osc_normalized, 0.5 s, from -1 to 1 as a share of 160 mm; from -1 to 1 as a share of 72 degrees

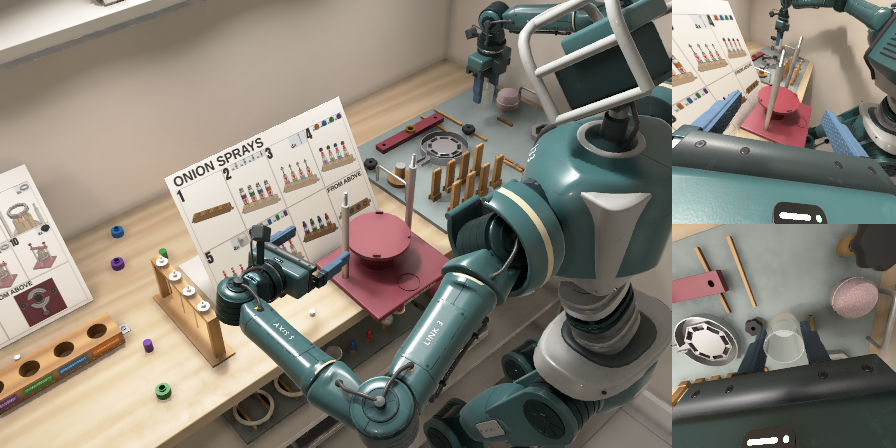R 568 -372 100, 0 0 -100, -1 -100 0, 43. L 327 362 203, 25 -95 -21, -97 -25 0, 109. Base. Camera -398 887 1057, 58 -46 -67, -64 -77 -3

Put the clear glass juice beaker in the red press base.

[-0.342, 0.356, 0.250, -0.003, -0.003, 0.028, 0.28, 0.000, 0.000, 0.000, 0.000, 0.000, 0.000, -0.97, 0.000, 0.000, 0.000]
